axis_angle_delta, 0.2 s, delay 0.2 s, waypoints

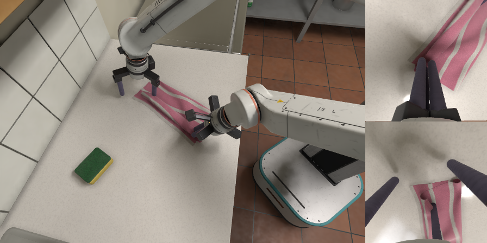R 690 -606 21, 11 -18 -98, -56 -82 9, 116. L 616 -331 18, 32 -39 -86, -41 -88 25, 9. Camera 795 -91 621, -23 -44 -87, -85 53 -4

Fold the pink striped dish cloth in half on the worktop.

right position: -0.3 1.4 4.0; rotation: 0.18 -0.98 -0.09 0.6; gripper: 10.7
left position: -0.6 2.8 4.0; rotation: 0.73 0.55 -0.40 0.2; gripper: 0.0
